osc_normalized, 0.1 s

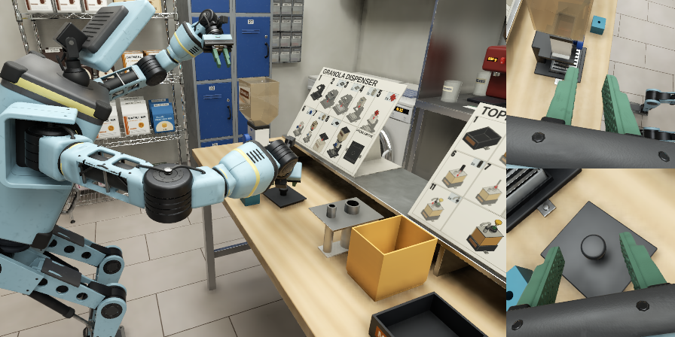R 682 -273 69, 38 61 -69, 85 -52 1, 58. L 622 120 386, 0 -73 -68, -100 0 1, 26. Base. Camera 240 -1110 542, 34 84 -41, 93 -38 0

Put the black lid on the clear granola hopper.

[0.009, 0.013, -0.031, 0.000, 0.000, 0.000, -0.05, 0.000, 0.000, 0.000, 0.000, 0.000, 0.000, 0.53, 0.000, 0.000, 0.000]
